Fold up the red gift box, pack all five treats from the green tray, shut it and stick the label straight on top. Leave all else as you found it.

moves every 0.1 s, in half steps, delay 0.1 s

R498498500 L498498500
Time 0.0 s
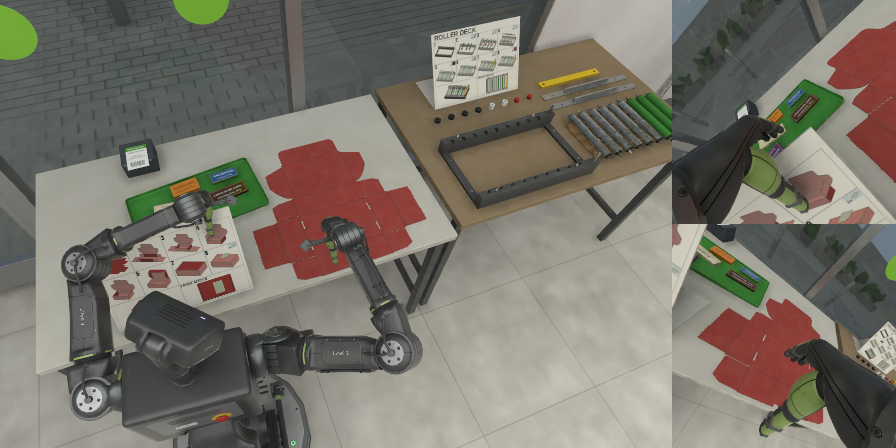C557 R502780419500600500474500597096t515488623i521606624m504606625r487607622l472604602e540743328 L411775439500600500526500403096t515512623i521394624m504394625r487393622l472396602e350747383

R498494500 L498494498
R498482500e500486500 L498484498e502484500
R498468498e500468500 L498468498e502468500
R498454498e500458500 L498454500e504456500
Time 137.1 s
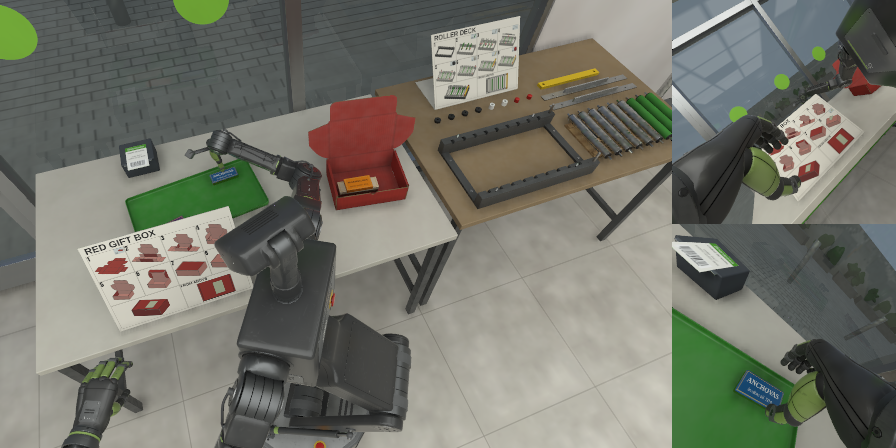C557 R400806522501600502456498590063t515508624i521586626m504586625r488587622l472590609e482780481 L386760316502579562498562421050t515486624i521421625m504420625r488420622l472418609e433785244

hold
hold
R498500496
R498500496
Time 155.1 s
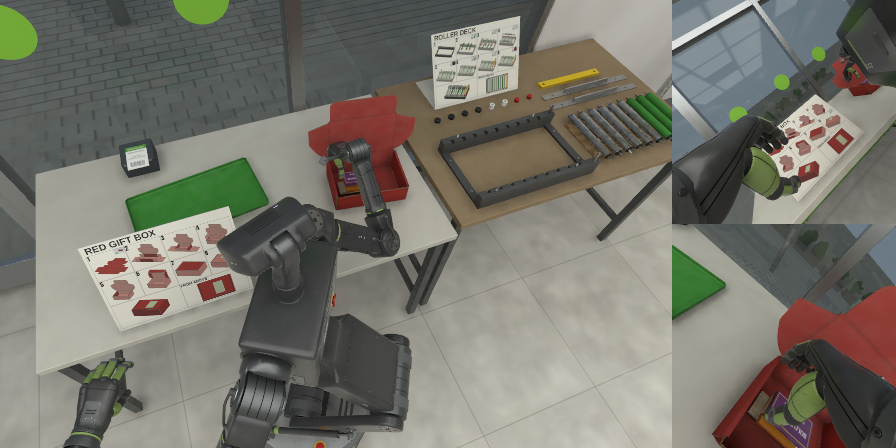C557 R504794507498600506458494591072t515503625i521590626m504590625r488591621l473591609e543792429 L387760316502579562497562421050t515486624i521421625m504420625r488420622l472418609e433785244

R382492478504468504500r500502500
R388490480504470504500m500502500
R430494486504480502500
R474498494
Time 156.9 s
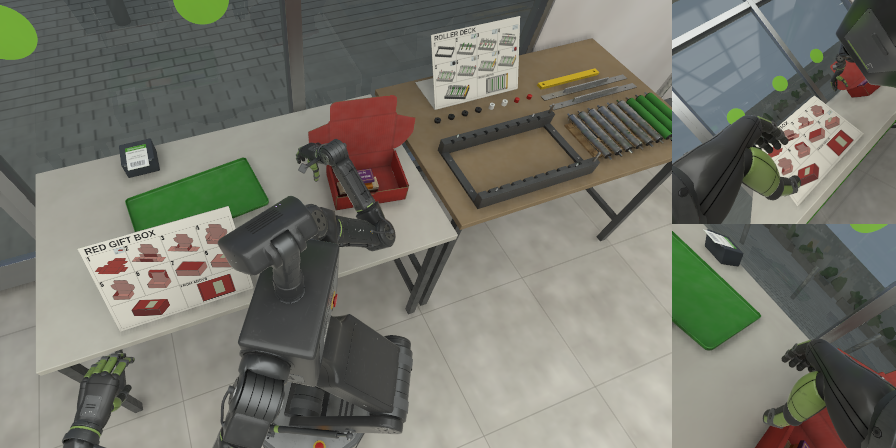C557 R485792503494599509441489580078t515501625i521593626m504593625r488594622l472595607e542794436 L386760320505578562495562422050t515486624i521421625m504420625r488420622l472418609e430785247

B488489440
B487488432
B486487426
B486487424
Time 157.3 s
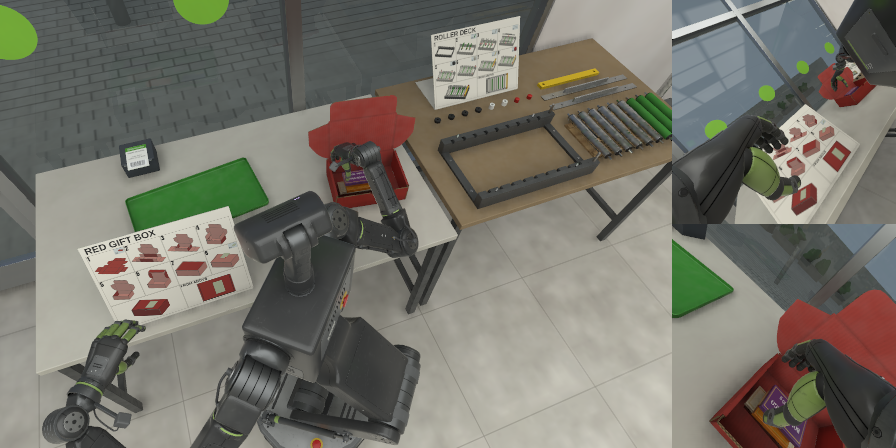C557 R516792504496599510456489589078t515501625i521593626m504593625r488594622l472595607e560794429 L388760341515579560481562424050t515486624i521421625m504420625r488420622l472418609e418785261

B486487425
B486487428
B487488432
B489489440
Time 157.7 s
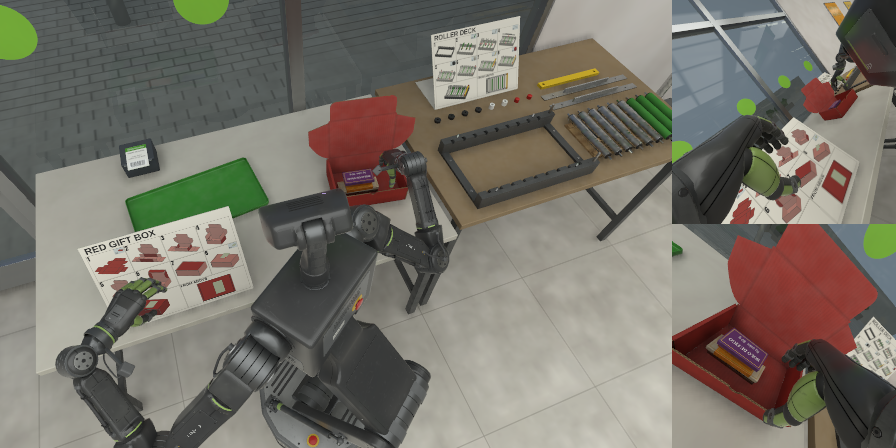C557 R556792497498599511477489597078t515501625i521593626m504593625r488594622l472595607e582794414 L394760367528579555465562430050t515486624i521421625m504420625r488420622l472418609e405785282

B491491450
B493493462
B495495474
B498497488
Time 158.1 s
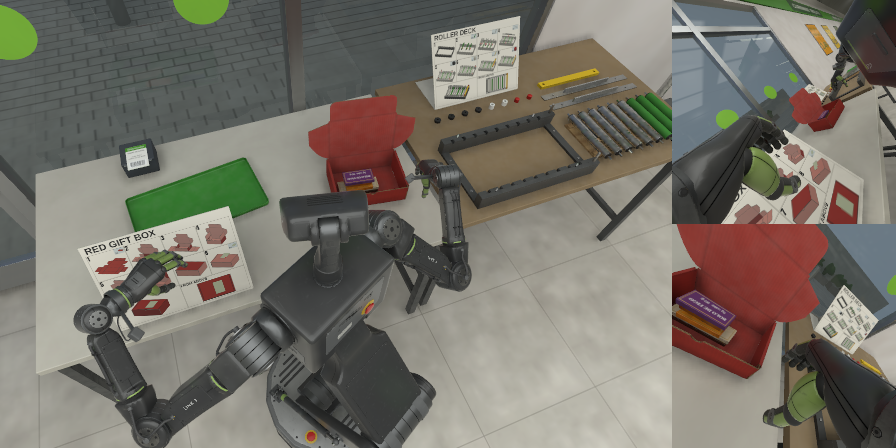C557 R582793488499599511492489599078t515501625i521593626m504593625r488594622l472595607e595794401 L402760384536579550454562436050t515486624i521421625m504420625r488420622l472418609e400785298

B499496492
B498488485
B496477471
B494467458
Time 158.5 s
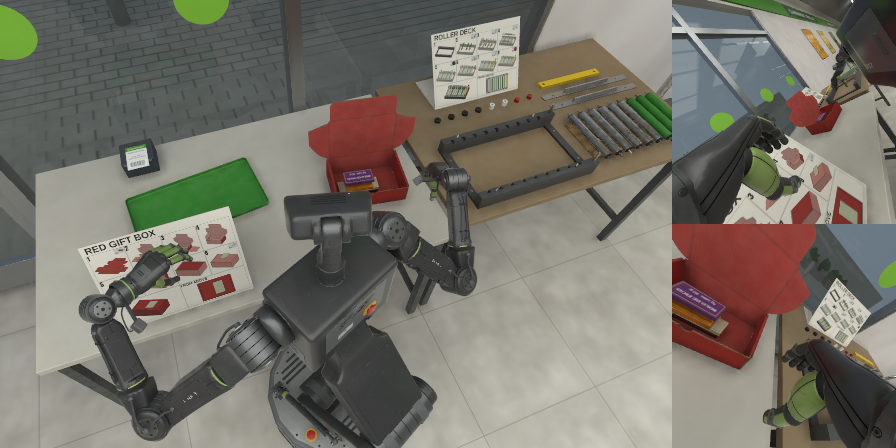C557 R588792485500599511496489599078t515501625i521593626m504593625r488594622l472595607e599794399 L405760389538578549452562438050t515486624i521421625m504420625r488420622l472418609e400785304

B492459446
B490452437
B488447431
B487444426
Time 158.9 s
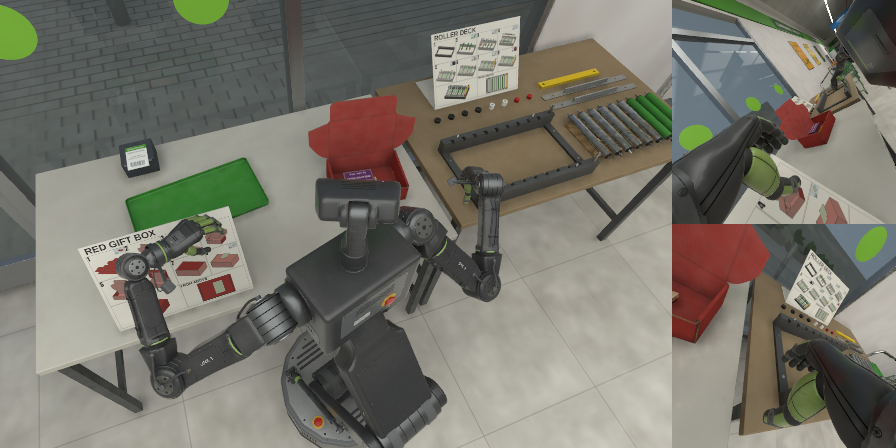C557 R621792481502599511511489599078t515501625i521593626m504593625r488594622l472595607e618794394 L425760414545579542443562446050t515486624i521421625m504420625r488420622l472418609e407785330

B487442424
B487442425
B488445429
B489450434
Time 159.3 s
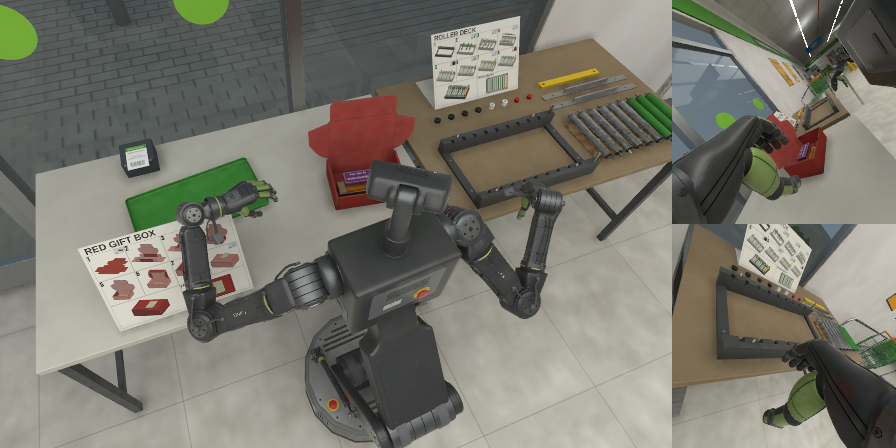C557 R667792465504599510533489594078t515501625i521593626m504593625r488594622l472595607e643794380 L460760443553579531432562460050t515486624i521421625m504420625r488420622l472418609e424785365

R496496498500500500500 B491456442
B492464452
B494473464
B497483477
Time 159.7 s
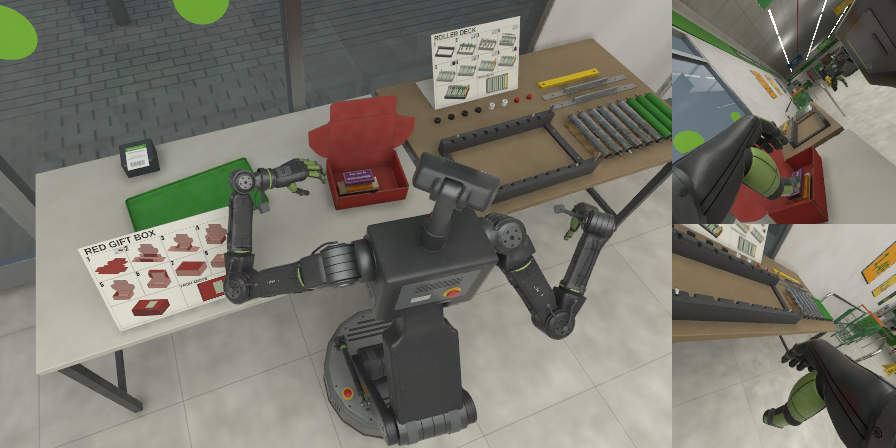C557 R699793445505599509549489587078t515501625i521593626m504593625r488594622l472595607e661794366 L493760460558579521426562473050t515486624i521421625m504420625r488420622l472418609e442785389

hold
hold
hold
hold
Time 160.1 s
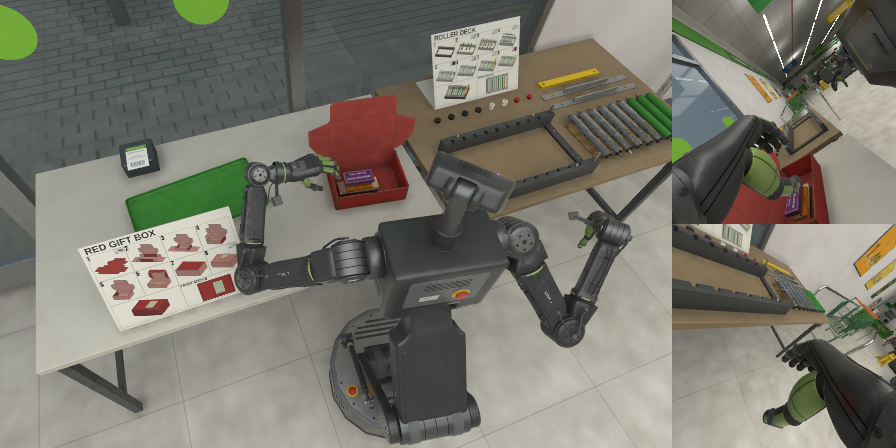C557 R706792439506599509552489585078t515501625i521593626m504593625r488594622l472595607e665794362 L499760462559579519425562476050t515486624i521421625m504420625r488420622l472418609e447785394

R504502502
hold
hold
hold
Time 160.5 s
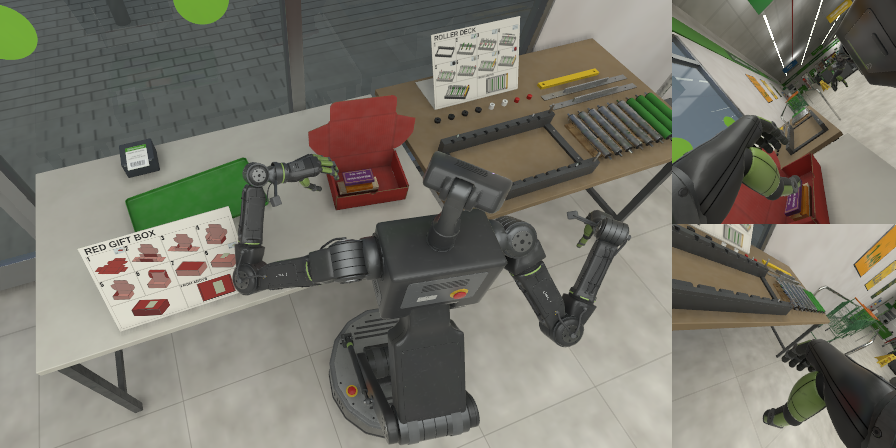C557 R705793439506599509552489585078t515501625i521593626m504593625r488594622l472595607e665794362 L499760462559579519425562476050t515486624i521421625m504420625r488420622l472418609e447785394

hold
Re498510512
Re494530534
Re492542550
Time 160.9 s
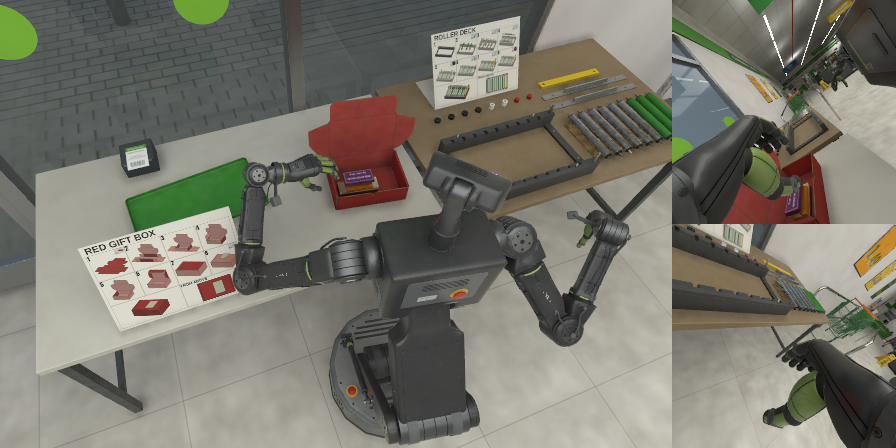C557 R705792440506599509552489585078t515501625i521593626m504593625r488594622l472595607e665795363 L499760462559579519425562476050t515486624i521421625m504420625r488420622l472418609e447785394

Re492542558
Re492538560
Re492534562
Re494530562
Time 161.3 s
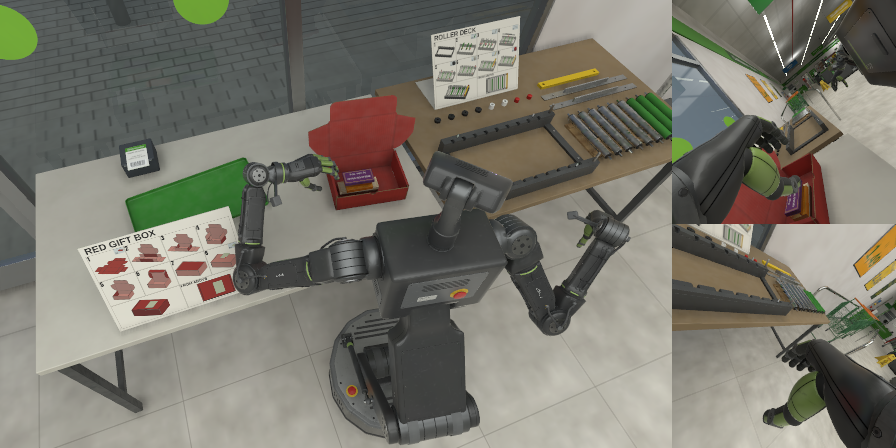C557 R705792440506599509552489585078t515501625i521593626m504593625r488594622l472595607e663803375 L499760462559579519425562476050t515486624i521421625m504420625r488420622l472418609e447785394

hold
Re498506516
hold
hold
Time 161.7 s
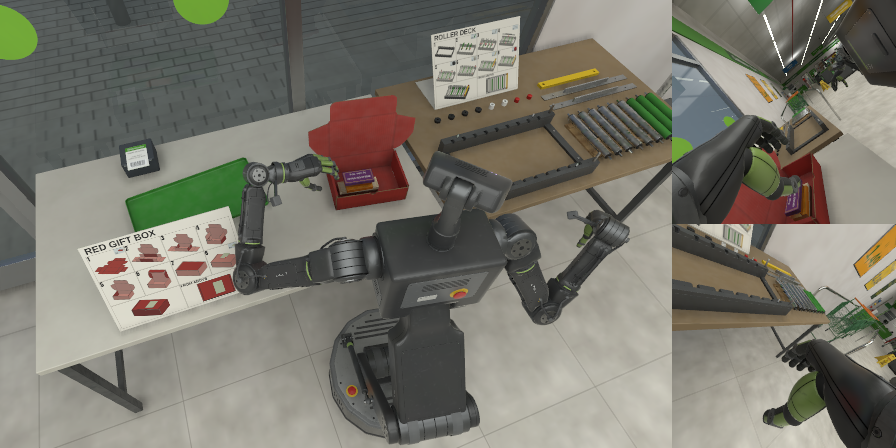C557 R705792440506599509552489585078t515501625i521593626m504593625r488594622l472595607e662807384 L499760463559579519425562476050t515486624i521421625m504420625r488420622l472418609e447785395

hold
Le504506506
Le520524522
Le536540538
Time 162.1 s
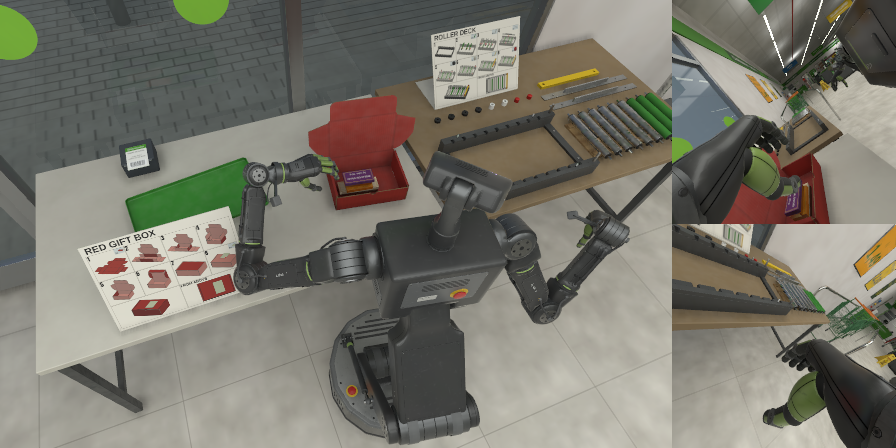C557 R705792440506599509552489585078t515501625i521593626m504593625r488594622l472595607e662808384 L499760462559579519425562476050t515486624i521421625m504420625r488420622l472418609e447786395

Le544542546
Le546538548
Le548534550
Le550530552
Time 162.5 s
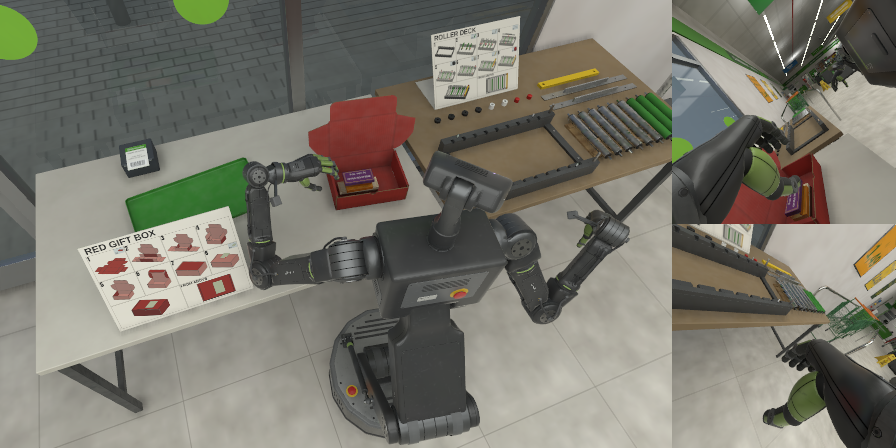C557 R705792440506599509552489585078t515501625i521593626m504593625r488594622l472595607e662807384 L499760463559578519425562475050t515486624i521421625m504420625r488420622l472418609e456794404

Le542520544
hold
hold
hold
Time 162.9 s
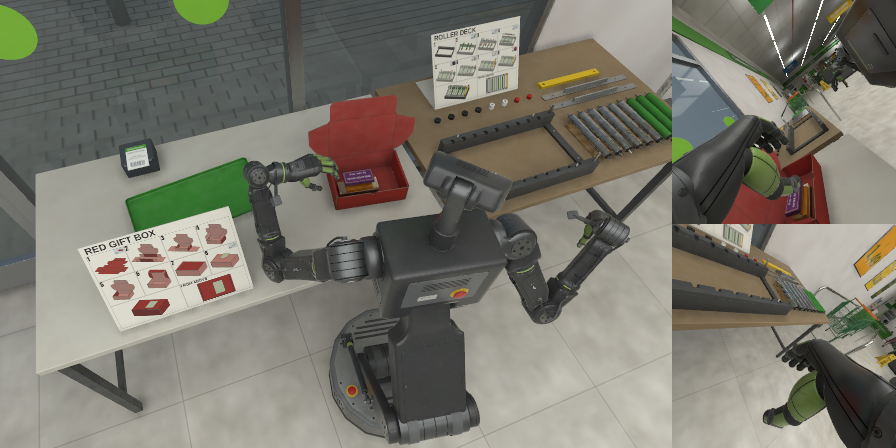C557 R705792440506599509552489585078t515501625i521593626m504593625r488594622l472595607e662807384 L499760463559579519425562476050t515486624i521421625m504420625r488420622l472418609e464799412

R476490536502478500500e518482482
R454482572504454498500t500502500i500498500m500498500r500498500l500498501e540460466
R446482588504446498500t500504500i499499500m500499500e552450470
R446484590506446500500t500502500i500498500m500498500e550460502
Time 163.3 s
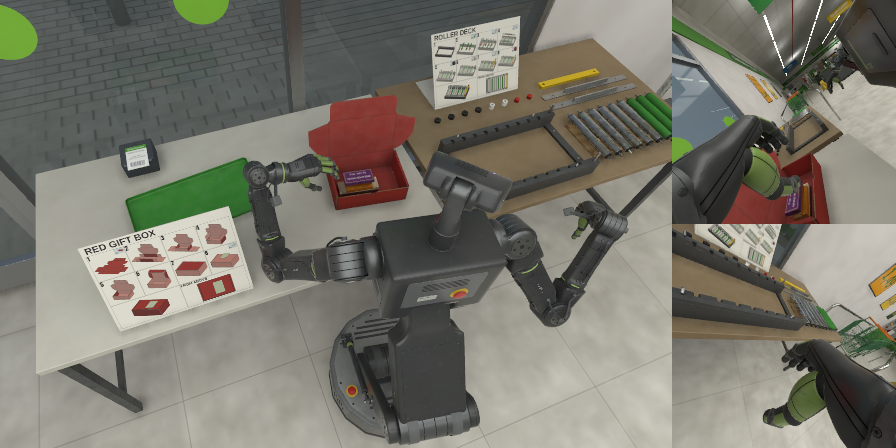C557 R699790449505599511533488594076t515501625i521592626m504592625r488593621l472594607e666803380 L499760462559579519425562476050t515486624i521421625m504420625r488420622l472418609e464799412

R446484590506446502500t500505500m500498500
R444482590506446500500t500499500m500499500
R438480584506446500500
R428478574506450502500t500499500i500498500m500498500r500498500l500498501
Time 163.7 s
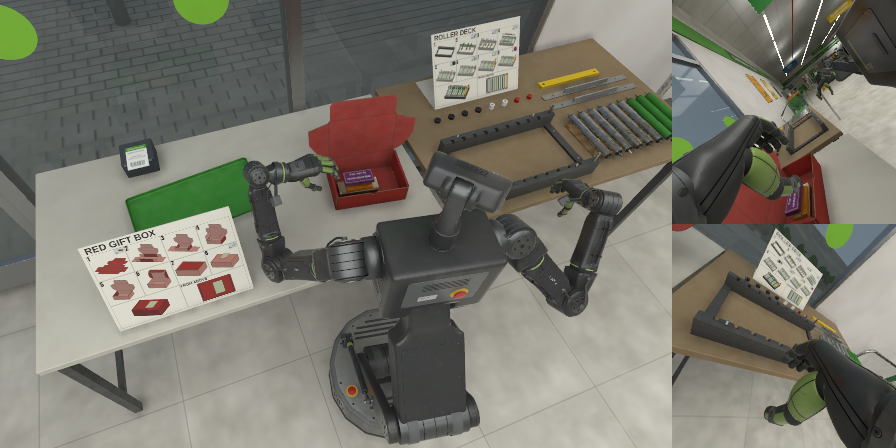C557 R688787468499599515494485599072t515504625i521591626m504591625r488592622l472593608e676796385 L499760463559579519425562476050t515486624i521421625m504420625r488420622l472418609e464799412

R414476560504454506500t500505500i500499500m500499500
R402474550504456508500t500501500i500498500m500499500 L498498504498498500500
R400472546504458508500t500505500m500498500 L492496524484486496500e476484488
R404472546504460508500t500498500m500499500 L486494546468472492500e464472486
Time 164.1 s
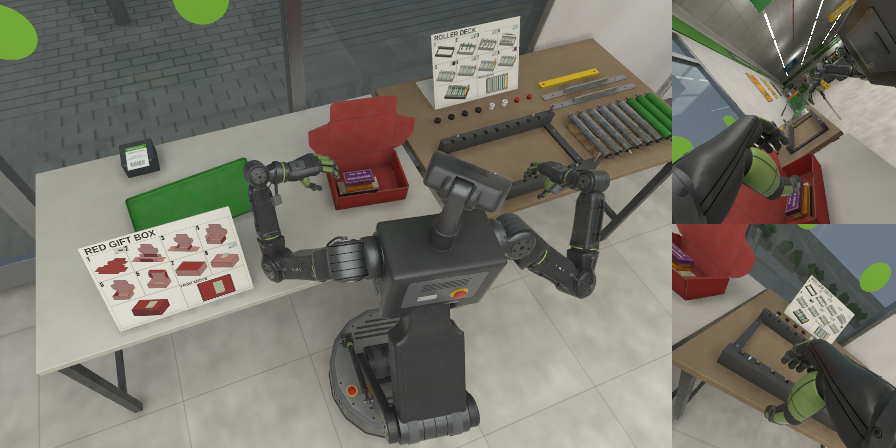C557 R669783481490598516462481591069t515506625i521589626m504590625r488590621l472591609e683791397 L499760464559579519426561473050t515486624i521421625m504420625r488420622l472418609e464799412

R402472546502460508500 L482494556462466492500
R398470548502460508500t500498500i500502500r500498500l500499500 L482492556460464492500
R396470550502464510500t500505500i500499500m500499500 L484490556460464490500
R398470552500474514500t500501500i500498500l500499500 L488490556460464490500
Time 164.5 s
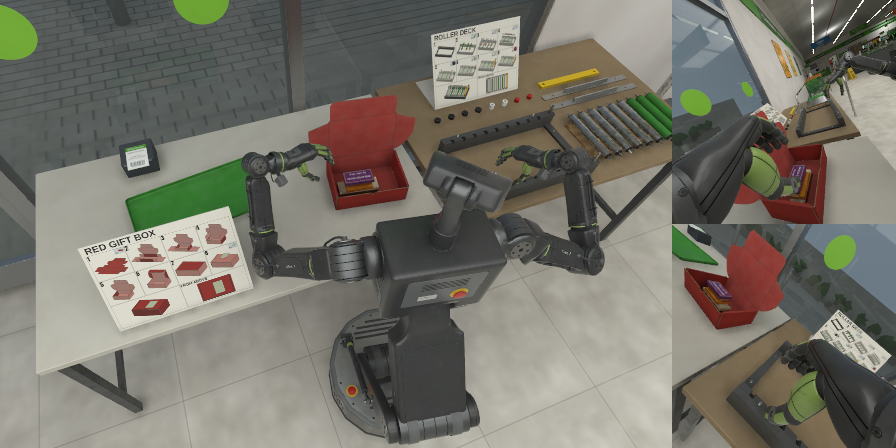C557 R645776493479597512436478574068t515506625i521590626m504589625r488589621l472590609e691778414 L496758476560579509442551436050t515486624i521421625m504420625r488420622l472418609e456791412

R406468556496492518500t500504500m500498500 L486490554462464492500
R414468560494508522500t500499500m500499500 L484492552464464492500
R428472552496512522500t500505500i500499500m500498500 L484494544470470494500
R444478540496512518500t500498500m500501500 L488496534476476494500
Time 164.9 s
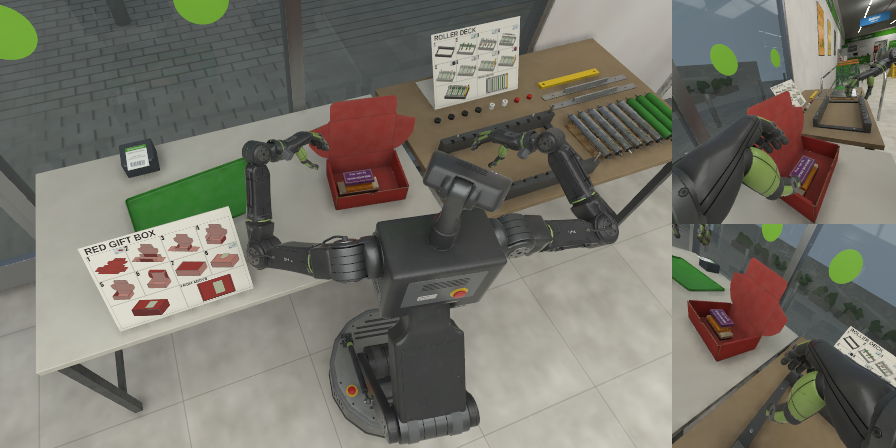C557 R628771503468594507438473574064t515508625i521587626m504587626r488588622l472590609e695764423 L493757487563578503461535415050t515486624i521421625m504420625r488420622l472418609e454786415

R450482536496512516500m500501500e480510550 L492494528478480496500
R444480538496512516500t500499500i500501500m500499500r500498500l500498501e460554566 L490494530476478496500
R428476548494514520500t500507500i500499500m500497500e444564580 L486494542470472494500
R414468558492516524500t500499500i500501500m500499500 L484494550464468492500
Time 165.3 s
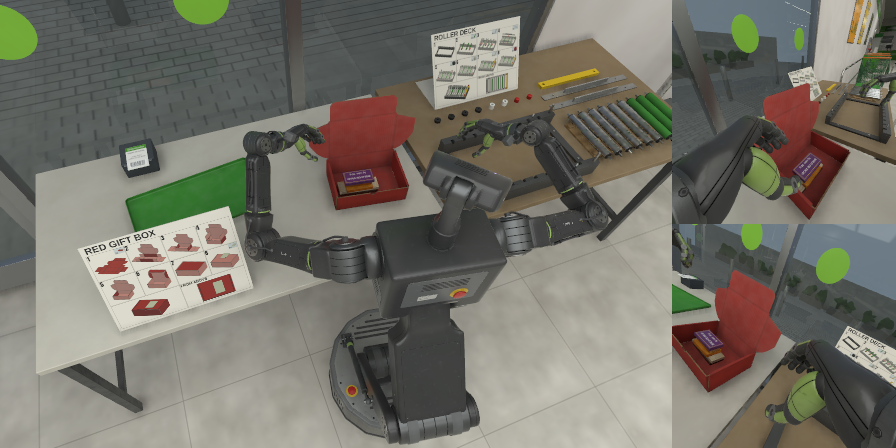C557 R616767512457590506448470580064t515508625i521587626m504587626r488587621l472589609e691764434 L491757494565576499477519404050t515486624i521421625m504420625r488420622l472418609e452781419

R406466564492516526500t500505500i500496500m500498500 L486492552462466492500
R404464564492516526500t500497500i500499500m500500499 L486492552462464492500
R410464562490518524500 L486494552462464492500
R416466562492518524500m500501500 L486496556462464492500
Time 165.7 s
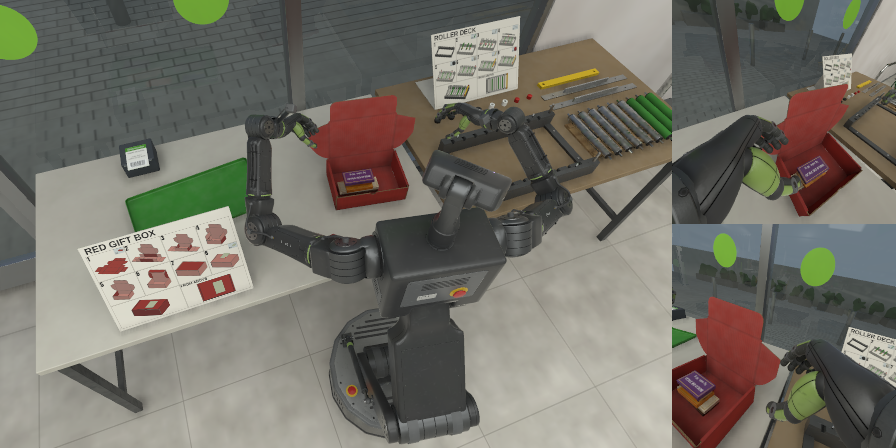C557 R595760526442581506464468588060t515510625i521585626m504585625r488586622l472588610e676773453 L488755506571571495503491400050t515486624i521421625m504420625r488420622l472418609e453773427

R418468564492516524500 L486498564462464492500
R418476570494514520500 L490504576466468494500
R420490582496510512500 L498516594476478496500
R434502580498506506500 L506526592486488498500
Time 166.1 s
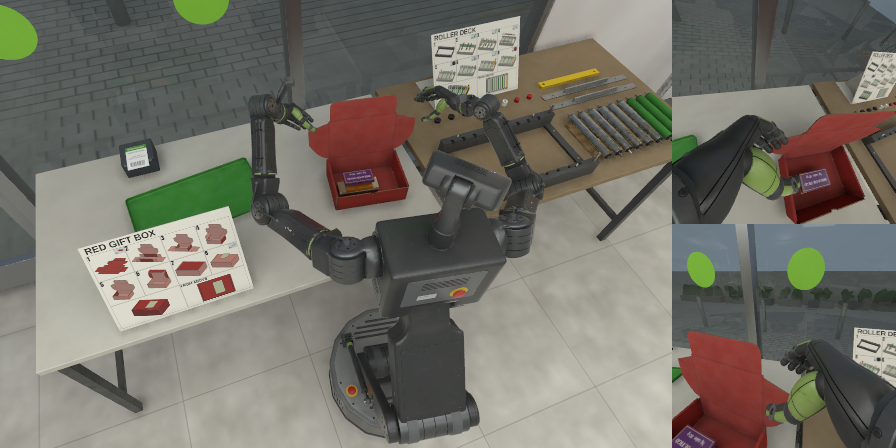C557 R577754541431572507478469593062t515508625i521586626m504586625r488586622l472588610e658774467 L485756521576565495525464410050t515486624i521421625m504420625r488420622l472418609e458763438

R466502548 L508518554
R494500512
hold
R504496494
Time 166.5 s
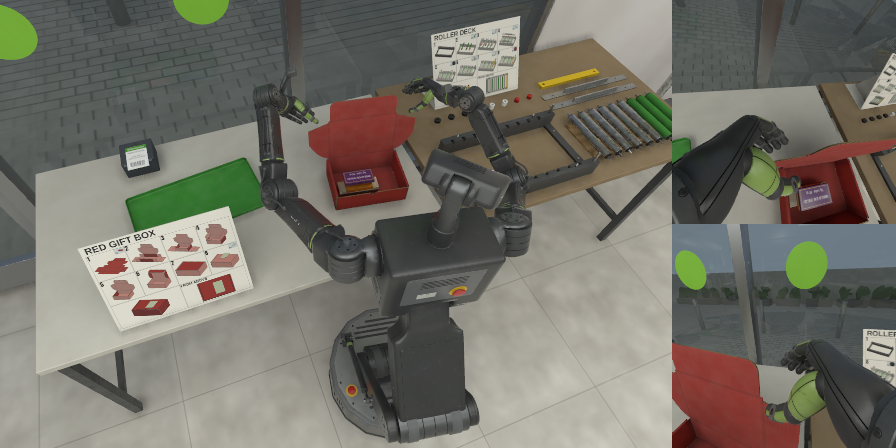C557 R570755550430571508480470593062t515508625i521586626m504586625r488586622l472588610e647772473 L486759531576564494527460413050t515486624i521421625m504420625r488420622l472418609e465757446

hold
hold
L500502504
hold
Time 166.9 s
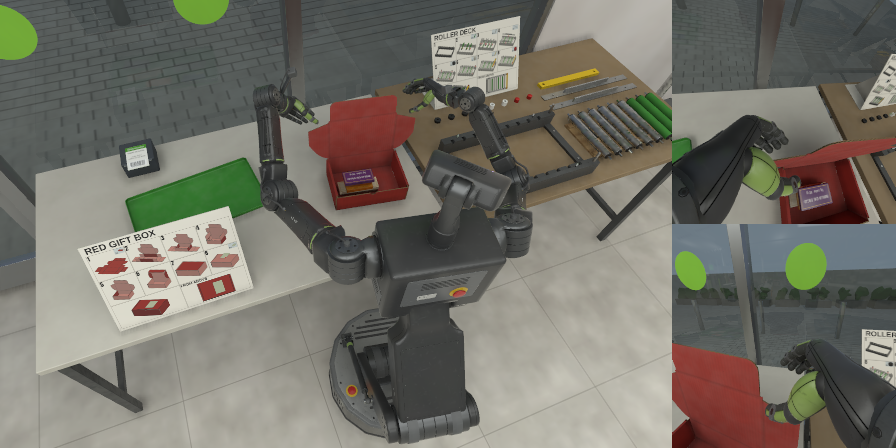C557 R570755550430571508480470593062t515508625i521586626m504586625r488586622l472588610e647772473 L486760531576564494527460412050t515486624i521421625m504420625r488420622l472418609e465757446

L502498500
hold
hold
hold
R464496494t500503500i500497500m500495500r500495500l500493500
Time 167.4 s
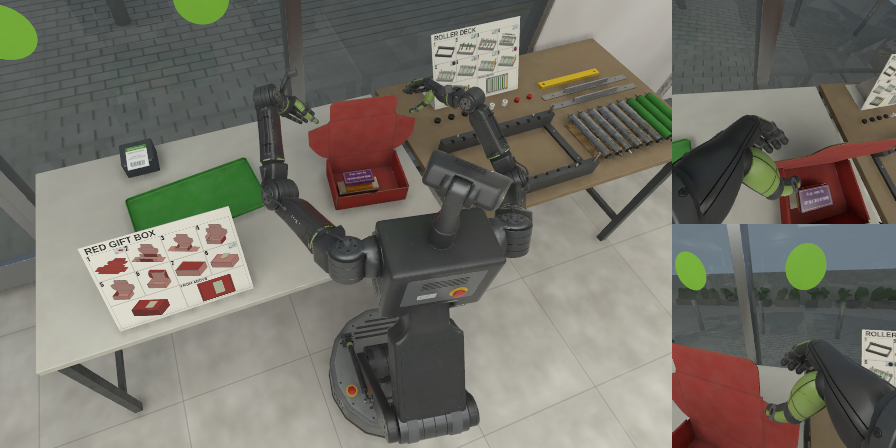C557 R570755550430571508480469593062t515508625i521586626m504586625r488586622l472588610e647772473 L486760532576565494527460412050t515486624i521421625m504420625r488420622l472418609e465757447

R428494488
R412494482i500497500m500495500r500495500l500498499
R422496480t500503500i500496500m500495500r500495500l500499499
R452496484i500496500m500495500r500495500l500497500
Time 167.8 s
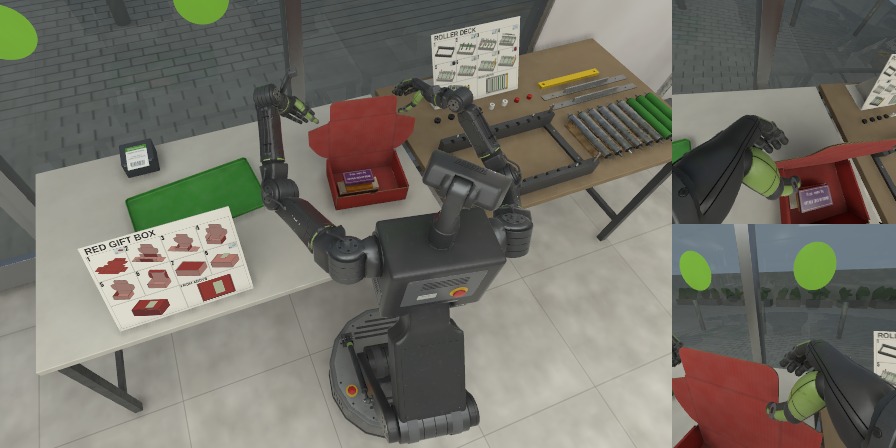C557 R558755548430571508480470593056t515511625i521583626m504581625r488581622l473581610e640772475 L486760532576565494527460412050t515486624i521421625m504420625r488420622l472418609e465757447

R484496492t500503500i500496500m500495500r500495500l500496500
Rt500503500i500494500m500495500r500495500l500495500
R504500498t500504500m500495500r500495500
Rt500505500i500494500m500495500r500495500l500496500
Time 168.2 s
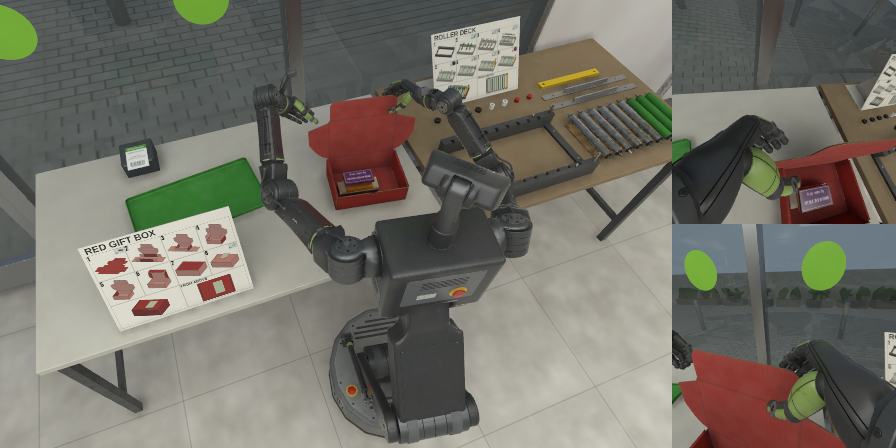C557 R551755546430571508480470593047t515514625i521578626m504575625r488575622l473578609e636772476 L486760532576564495527460412050t515486624i521421625m504420625r488420622l472418609e465757447

Rt500505500i500493500m500495500r500495500l500495500
Rt500505500i500493500m500495500r500495500l500495500
Rt500506500i500493500m500495500r500495500l500495500
Rt500506500i500493500m500495500r500495500l500495500
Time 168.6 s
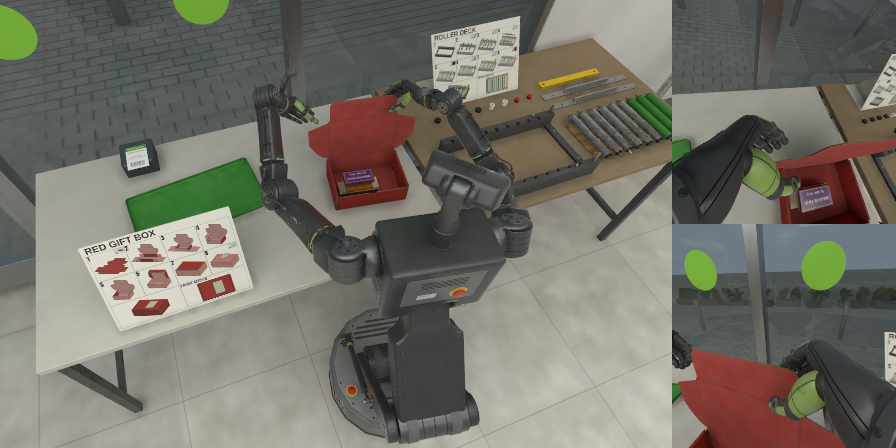C557 R552755546430571508480470593034t515519625i521569626m504568625r488569622l473572609e636772476 L486760532576564495527460412050t515486624i521421625m504420625r488420622l472418609e465757447

Rt500506500i500493500m500495500r500495500l500495500
Rt500507500i500493500m500495500r500495500l500495500
Rt500507499i500493499m500495500r500495500l500495500
R502496496t499507499i500493499m500495500r500495500l500495500
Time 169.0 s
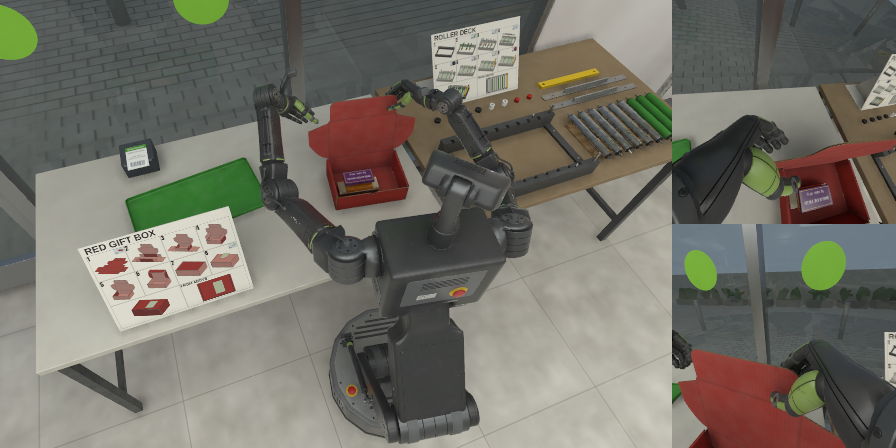C557 R552755546430571508480470593020t516527625i521561626m504562625r488563622l473566609e636772476 L486760532576564495527460412050t515486624i521421625m504420625r488420622l472418609e465757447

R502496494t499506500i500494500m500495500r500495500l500495500
Ri500495500m500495500r500495500l500495500
Rt500504500i500495500m500495500r500495500l500495500
Rt500506500i500498500m500494500r500495500l500495500
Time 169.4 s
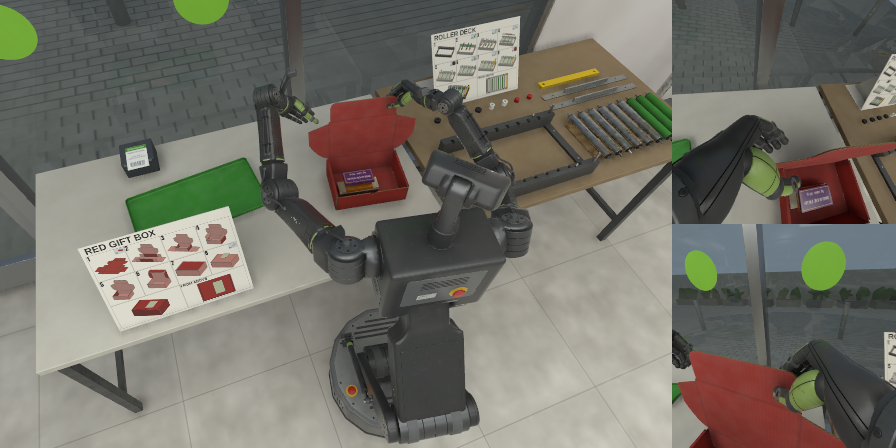C557 R552755546430571508480469593006t515534625i521554626m504556626r488556622l472559609e637772476 L486760532576564494527460412050t515486624i521421625m504420625r488420622l472418609e465757447

Rt501509498i499494498m500499499r500493500l500492500
R502500492512500502500t503523491i498486494m500496497
R504502482530500508500t505536481i498480490m501494495
R506506474542500510500t506539478i498480489m501493496
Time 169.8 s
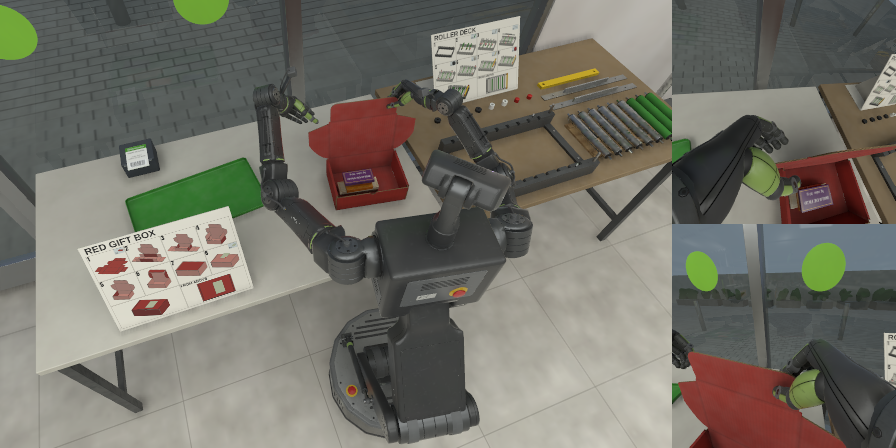C557 R552754545430571510480467592001t515535625i521551626m504551624r488549622l472551610e637773476 L486760532576564495527460412050t515486624i521421625m504420625r488420622l472418609e465757447

R506506472548500512500t505539479i498478489m501493497r500499500l500499500
R506508472550500512500t504536481i498475488
R506510474550500512500t503535481m500492496
R506516476550502510500
